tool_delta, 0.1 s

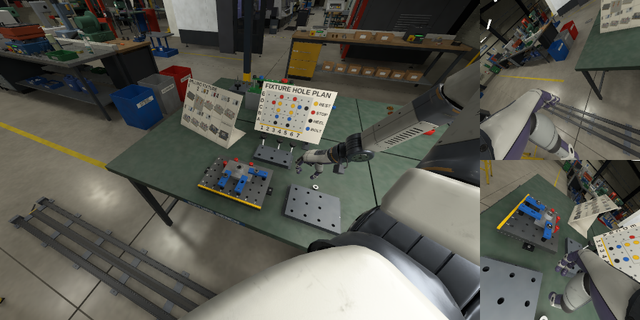R 278 528 423, 0 100 0, -77 0 64, 40, tips 15 19 124, 24 74 126, 6 74 125, -10 40 66, -22 39 60. L -579 281 24, 0 100 0, 47 0 -88, 96, tips 15 12 123, 21 -106 124, 4 -106 125, -13 -107 122, -28 -104 102. Base. Head -28 47. Camera 1497, 0 73 69, 100 0 0

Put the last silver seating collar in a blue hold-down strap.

R470459511500500491499t500500500m500500500r500500500l501500499 L500500500 B500500500
